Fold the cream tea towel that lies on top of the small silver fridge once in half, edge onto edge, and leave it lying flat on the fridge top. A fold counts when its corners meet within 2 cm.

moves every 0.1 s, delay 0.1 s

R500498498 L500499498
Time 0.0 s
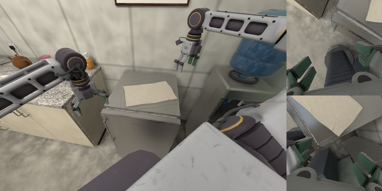C543 R557572389500600499582501558112e618519308 L438593333500600501582500557112e377554253

R500499498
R501502500500501500500
R503506502500503500500
R506511504500505501500e502511505
R508517506501506501500e503516506
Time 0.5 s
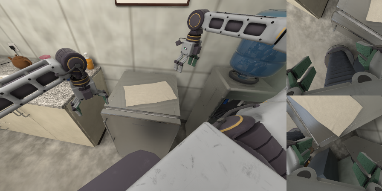C543 R558574390500600499583501556112e618520309 L438593333500600501582500557112e377554253

R508523508501507501500e503518507 L500498499
R508527509500508501500e502519509
R508531510500509501500e502522510
R507535510500510501500e502524510
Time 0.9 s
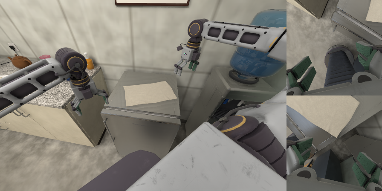C543 R561584393498600499588503547112e620526310 L438593333500600501582500557112e377554253

R506538509500510501500e501524510
R503539509500509500500e499525512
R501540508500508499500e498525512
R499540507501508499500e497524512
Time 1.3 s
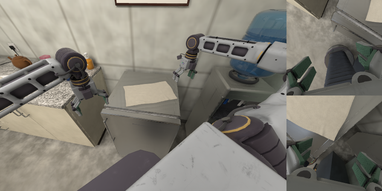C543 R563600398496600499594504534112e620535314 L438593333500600501582500557112e377554253

R498538505501507499500e496523512
R497534504501506499500e495521512
R496530503501505499500e494519512
R496525502501504499500
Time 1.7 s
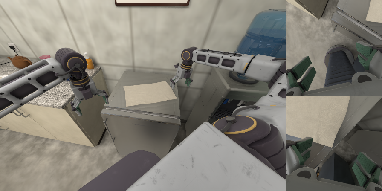C543 R562618401498600499597502524112e619544318 L438593333500600501582500557112e377554253

R496521501501503498500
R496516500
R497510500500502499500
R498504499
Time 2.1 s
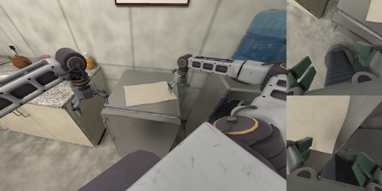C543 R561628402500600500598500520112e618548321 L438593333500600501582500557112e377554253

hold
hold
hold
R500498499
hold
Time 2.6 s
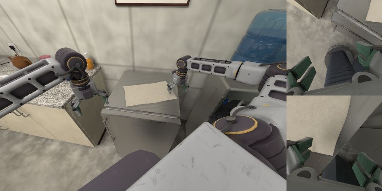C543 R560629402500600499598500519112e617549321 L438593333500600501582500557112e377554253

R500497498
R500496498
hold
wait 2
R500499498501499500460
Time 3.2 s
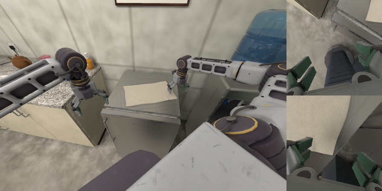C543 R560629402500600499598500519112e617548321 L438593333500600501582500557112e377554253

R500501498501499500460
R500503498500499500460
R499504498500498500460
R499504499500498500460
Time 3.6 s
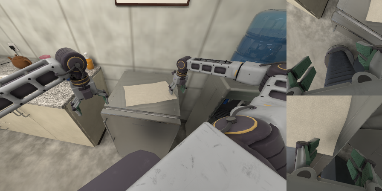C543 R560630402500600500598500520076e617548321 L438593333500600501582500557112e377554253

R499503499501498500464
R500503498501498500500
R500504498
R500504498500499500500
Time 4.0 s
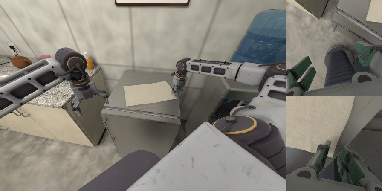C543 R560632402500600501597500523029e617549321 L438593333500600501582500557112e377554253

R500504499
R500504499
R500504498
R499504498
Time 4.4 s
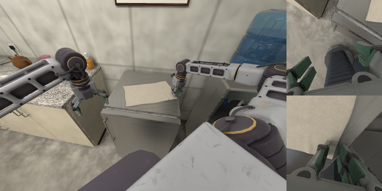C543 R560635402500600500597500524029e617549322 L438593333500600501582500557112e377554253

R499504499
R500504499
R500504498
R500498499
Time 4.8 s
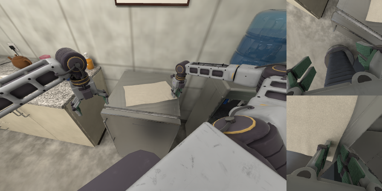C543 R560637402500600500597500524029e617550322 L438593333500600501582500557112e377554253

R500498499
hold
hold
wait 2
R499501498
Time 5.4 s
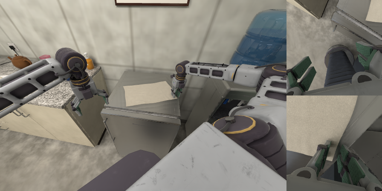C543 R560637402500600500597500524029e617550322 L438593333500600501582500557112e377554253

R499502498500500500470
R499502498
hold
R501502498
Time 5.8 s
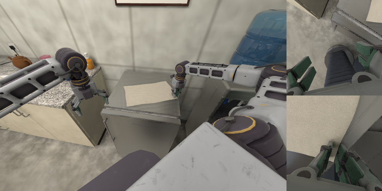C543 R560637402499600500597501524010e616551323 L438593333500600501582500557112e377554253

hold
hold
hold
hold
R491492502500508499500
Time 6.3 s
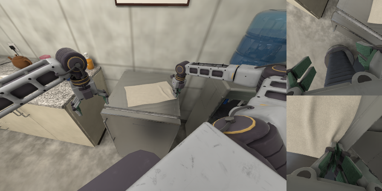C543 R560637402499600501597500524002e617550323 L438593333500600501582500557112e377554253

R481484506500516499500
R474486508500519500500
R474492508500519500500
R474497508500519500500
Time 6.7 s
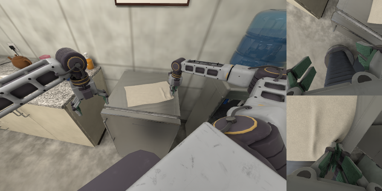C543 R552633405500600500600500502002e614554325 L438593333500600501582500557112e377554253

R474498508500519500500
R475499508500519500500
R475498508500520501500
R475498508501520500500
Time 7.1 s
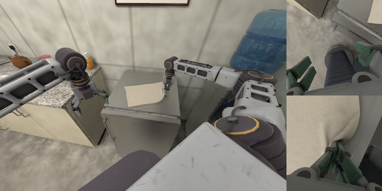C543 R541633409500600499597499474002e607562332 L438593333500600501582500557112e377554253

R475499508501519500500
R475499508500519500500
R475499508500519500500
R474500508500519500500
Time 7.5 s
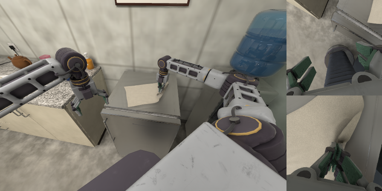C543 R530633413500600499585499448002e599568337 L438593333500600501582500557112e377554253

R471500509501518500500
R463500512501511500500e464514517
R454500515e455512520
R449499514500498500500
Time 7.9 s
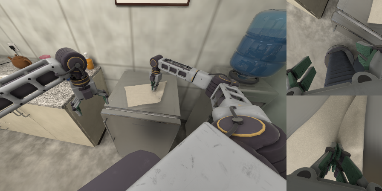C543 R516634418500600499573499432002e588574343 L438593333500600501582500557112e377554253

R447499510501495500500
R447498502501490500500
R449498493501486500500
R456498484501483500500
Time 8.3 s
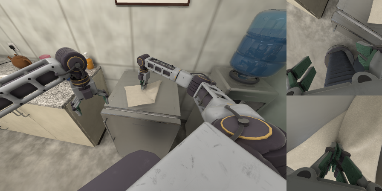C543 R494634421500600498580499439002e568577349 L438593332500600501582500557112e378554253

R464498478501481500500
R471498473500480501500
R475498470500480501500e493501501
R479499468500480500500
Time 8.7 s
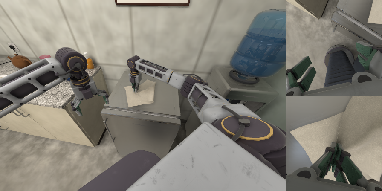C543 R480634412500600500593500463002e561579351 L438593332500600501582500557112e378554253

R481498467500481500500
R483498465499481500500
R486498464499481500500
R490497463500480500500
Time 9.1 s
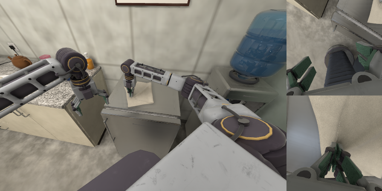C543 R472634398500600500600500491002e561580350 L438593333500600501582500557112e378554253

R493497464500482500500
R497497477499489500500
R499498491
hold
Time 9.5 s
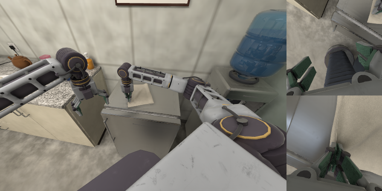C543 R470634387500600500599500512002e564581350 L438593333500600501582500557112e378554253

R499499499500500500500
hold
hold
R501496487501494500500
R500495476501489500500
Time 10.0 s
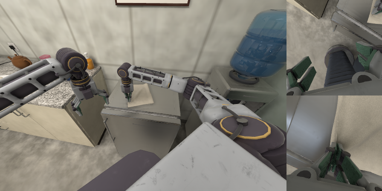C543 R469634386500600499599500512002e564581349 L438593333500600501582500557112e378554253

R500496480501491500500
hold
hold
hold
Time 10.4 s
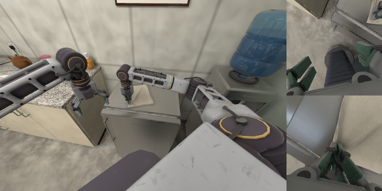C543 R470633380500600501597500523002e566581349 L438593333500600501582500557112e378554253

hold
R500498498
hold
hold
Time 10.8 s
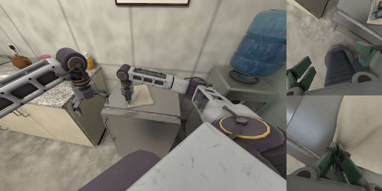C543 R470633380500600500597500522002e566581349 L438593333500600501582500557112e378554253

hold
R499501499
R498504498
R498505498e496500501
R499504499500500500520
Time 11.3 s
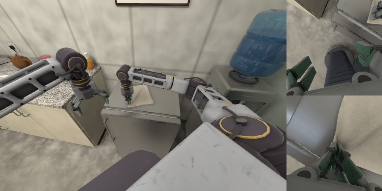C543 R469634380500600500597500522002e566582349 L438593333500600501582500557112e378554253

hold
hold
R500498498
R499498498
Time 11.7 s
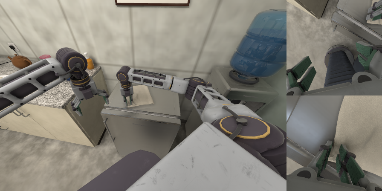C543 R469636380500600500597500522022e566582349 L438593333500600501582500557112e378554253

R490498496
R481498495
R474498493
R474497493
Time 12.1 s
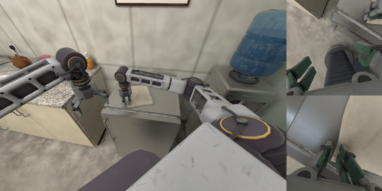C543 R465636379500600500597500522022e562582349 L438593333500600501582500557112e378554253

R480490493
R488479496500500500528
R498463498
R507452500500500500540
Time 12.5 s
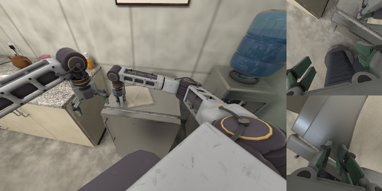C543 R457632377500600500597500522025e554582350 L439593333500600501582500557112e378554253

R518450503500500500540e511481505
R528454504500500500540e519479504
R538460507500500500533e528484500
R541468508e528487498
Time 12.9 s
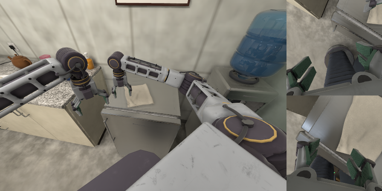C543 R464613379500600501597500522092e560575352 L439593333500600501582500557112e378554253

R528482505
hold
R500499498
R499499498
